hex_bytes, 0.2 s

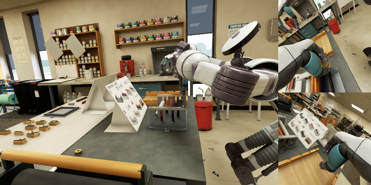R 230 142 1379, -24 97 -7, -92 -25 -29, 36, tips 21 30 153, 30 86 154, 6 86 154. L 282 263 1083, 0 100 1, -15 1 -99, 18, tips 21 -38 153, 34 -78 155, 8 -75 154. Base. Camera 401, -2 22 98, 100 8 0

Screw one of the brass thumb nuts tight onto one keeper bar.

800800800800800800B2C8008008008008008008008008008048068038047FF95AF997F98188117FD7F68048017FA80C800800800
